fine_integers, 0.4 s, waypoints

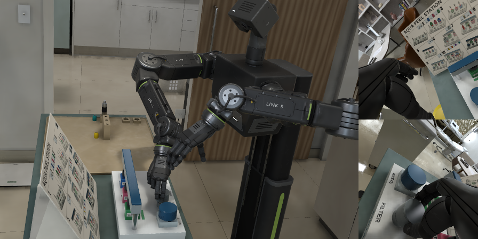R 439 183 84, 0 0 -100, 54 84 0, 33, tips 13 14 105, 20 60 105, 5 58 105, -8 36 47, -18 35 42. L 453 344 289, 0 0 -100, -100 0 0, 81, tips 13 10 103, 18 -89 104, 3 -90 105, -11 -90 102, -24 -88 86. Base. Camera 941 1240 836, -42 -82 -39, -91 41 11
43914,18280,8430,8807,30133,52,3257,1308,1410,10453,2030,6034,10531,517,5821,10495,-843,3631,4694,-1815,3473,4242,45319,34441,28939,22203,-22189,-4,8060,1263,1032,10331,1775,-8901,10426,334,-8951,10525,-1056,-9013,10209,-2365,-8788,8574,0,0,0

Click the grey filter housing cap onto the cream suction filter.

43732,18362,7030,8832,30186,9,1741,1446,3418,10050,1867,4939,10255,493,4987,10218,-868,3595,4633,-1755,3394,4316,45256,34350,28894,22213,-22199,-4,8060,1263,1032,10331,1775,-8901,10426,334,-8951,10526,-1056,-9013,10209,-2365,-8788,8574,-20,-11,-4
